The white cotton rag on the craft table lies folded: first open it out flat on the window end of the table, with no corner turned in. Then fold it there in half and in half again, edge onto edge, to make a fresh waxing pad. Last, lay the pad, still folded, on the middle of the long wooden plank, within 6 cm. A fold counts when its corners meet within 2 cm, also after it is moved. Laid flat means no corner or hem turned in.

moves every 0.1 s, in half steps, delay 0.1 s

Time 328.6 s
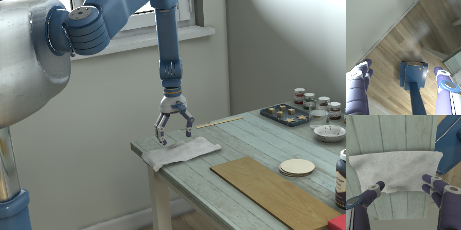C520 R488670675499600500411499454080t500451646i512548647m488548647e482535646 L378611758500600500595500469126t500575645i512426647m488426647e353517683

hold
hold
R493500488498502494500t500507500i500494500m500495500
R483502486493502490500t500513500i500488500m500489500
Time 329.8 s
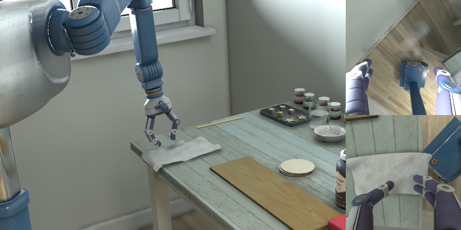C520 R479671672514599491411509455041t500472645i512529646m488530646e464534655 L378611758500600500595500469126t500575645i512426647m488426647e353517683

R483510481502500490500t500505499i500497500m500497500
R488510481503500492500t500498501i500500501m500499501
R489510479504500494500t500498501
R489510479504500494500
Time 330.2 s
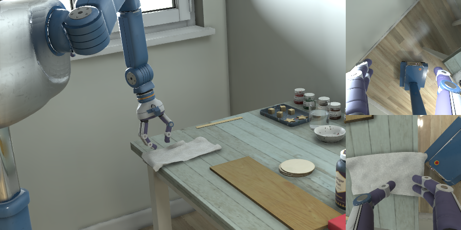C520 R475673671521597491412514455035t500475645i512527646m488527646e455536658 L378611758500600500595500469126t500575645i512426647m488426647e353517683

R487510480504500494500
R486510478504500494500
R486510478507500495500
R486510478507502495500
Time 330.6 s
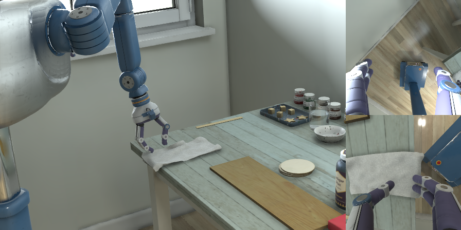C520 R472675669525597493413519455038t500472646i512527647m488527647e450537660 L378611758500600500595500469126t500575645i512426647m488426647e353517683

R488512477507502495500
R488512477508502494500
R488512477508500494500
R488510477510500493500
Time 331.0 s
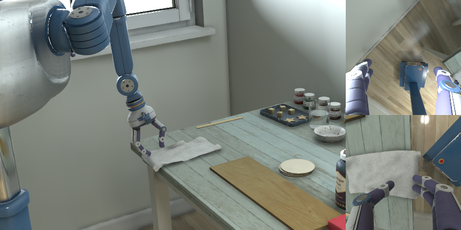C520 R470677668528596497413524456038t500472646i512527647m488527647e445539661 L378611758500600500595500469126t500575645i512426647m488426647e353517683

R487510480510502493500
R488510481508502494500
R490510482508498494500
R494512485511496495500
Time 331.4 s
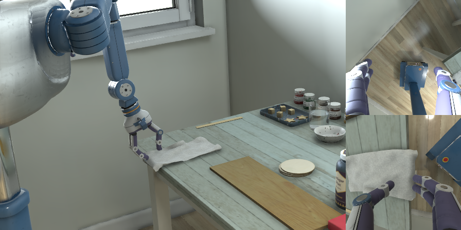C520 R467680667533594503415531457038t500472646i512527647m488527647e439543662 L378611758500600500595500469126t500575645i512426647m488426647e353517683

R494514485514496496500
R495512489514496496500
R496512491511498495500
R495512493509498496500
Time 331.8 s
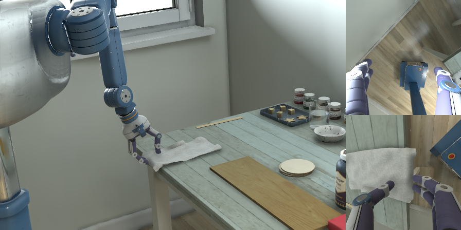C520 R466683666535593511417536457038t500472646i512527647m488527647e438547663 L378611758500600500595500469126t500575645i512426647m488426647e353517683

R495514493508498499500
R498514494
R499510494
hold
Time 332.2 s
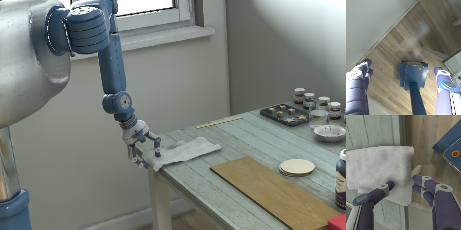C520 R466686666536592516418539459038t500472646i512527647m488527647e438552663 L378611758500600500595500469126t500575645i512426647m488426647e353517683

hold
hold
Rt500505500i500495500m500494500
hold
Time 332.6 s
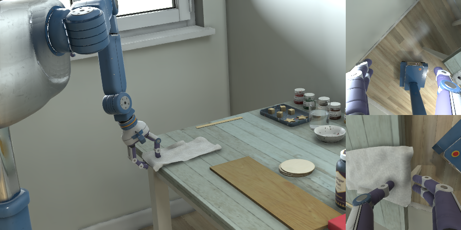C520 R466687666536592516418539459038t500472646i512527647m488526647e439552663 L378611758500600500595500469126t500575645i512426647m488426647e353517683

R500496496t500506500i500494500m500494500
Rt500506500i500494500m500494500
Rt500506500i500495500m500494500
Rt500506500i500494500m500494500
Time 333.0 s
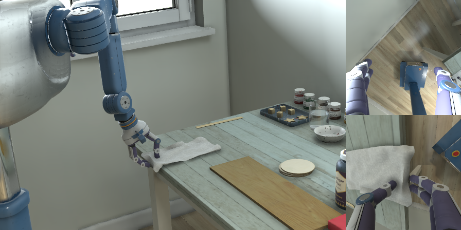C520 R466686667536592516418539459025t500477646i512520647m488519647e439552663 L378611758500600500595500469126t500575645i512426647m488426647e353517683

Rt500504500i500494500m500494500
Rt500501499i500494500m500494500
Ri500494500m500494500
Ri500494499m500494499
